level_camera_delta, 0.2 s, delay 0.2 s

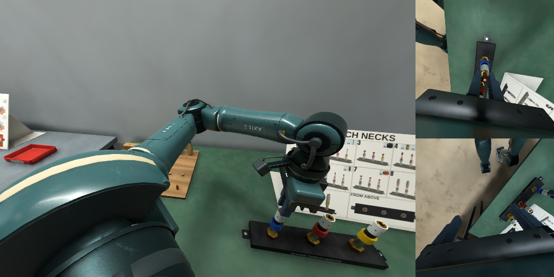R 326 148 -57, 0 100 0, -64 0 77, 110. L 188 327 208, 0 100 1, 24 -1 97, 16. Base. Head 50 32. Camera 489, 0 53 85, 100 0 0

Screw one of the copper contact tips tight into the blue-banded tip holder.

R500500500 L500500499500398499500 B500500500
